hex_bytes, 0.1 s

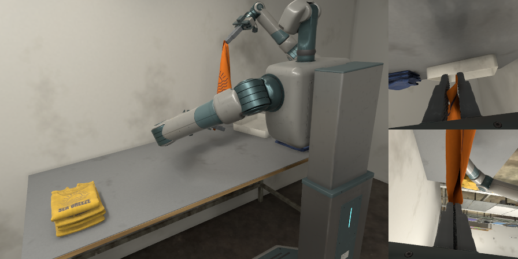R 177 64 1549, -72 58 -39, 48 0 -88, 2. L 125 567 1540, 77 47 43, -48 0 88, 15. Base. Camera 665, -3 34 94, 100 8 0

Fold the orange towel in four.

800800800800800800FFF80080C7FF8058007F5EB6800800800
